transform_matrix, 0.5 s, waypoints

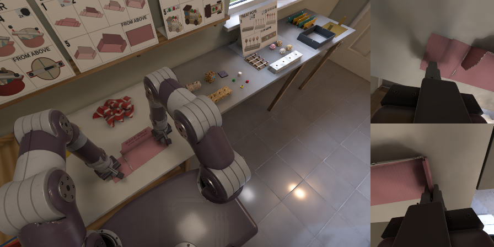R 428 -149 29, 0 0 -100, 16 -99 0, 10. L 383 142 28, 1 0 -100, 32 -95 0, 0. Base. Camera 2 -35 867, 46 -27 -84, -51 -86 0
right matrix: 0.988 0.157 -0.002 0.428 0.157 -0.988 0.000 -0.149 -0.002 -0.001 -1.000 0.029; gripper: 0.010
left matrix: 0.947 0.321 0.006 0.383 0.321 -0.947 -0.002 0.142 0.005 0.004 -1.000 0.028; gripper: 0.000
base: 0.000 0.000 0.000

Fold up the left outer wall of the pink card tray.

right matrix: 0.987 0.158 -0.003 0.428 0.158 -0.987 0.001 -0.149 -0.002 -0.001 -1.000 0.025; gripper: 0.007
left matrix: 0.947 0.321 0.002 0.376 0.321 -0.947 -0.002 0.189 0.001 0.003 -1.000 0.019
